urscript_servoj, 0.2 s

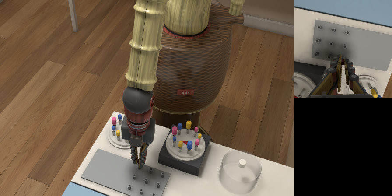R joints 21 21 42 96 0 21 -11, 491 -176 59, 0 0 -100, -17 -98 0, 6. Torso joints 282. Camera 1174 -181 1058, -69 3 -73, 3 100 1
servoj([0.3673, 0.3642, 0.7328, 1.6668, 0.0049, 0.3717, -0.1967])
rq_move(243)
set_torso([0.282])

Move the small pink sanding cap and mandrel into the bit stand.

servoj([0.3671, 0.3860, 0.7433, 1.6562, 0.0044, 0.3505, -0.1958])
rq_move(254)
